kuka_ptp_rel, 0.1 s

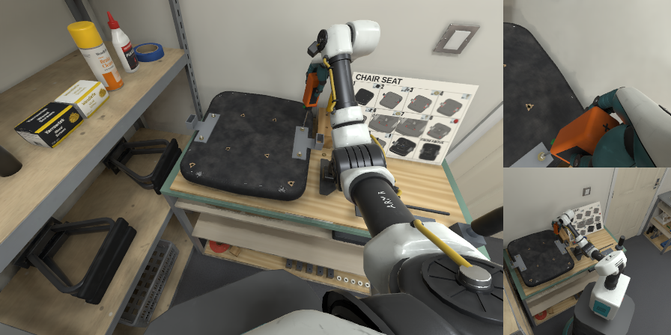R joints 54 29 72 24 -88 -1, 623 -457 282, 3 3 -100, 99 -13 3, 36, tips 15 20 124, 23 71 125, 6 71 125, -10 43 56, -22 42 51. Torso joints 381. Base. Head -20 50. Camera 74 -32 677, 59 -22 -78, -34 -94 0

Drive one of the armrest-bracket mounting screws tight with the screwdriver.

PTP_REL {A1 -0.09, A2 -0.01, A3 0.04, A4 0.00, A5 0.05, A6 0.02}
GRIP(21.2)
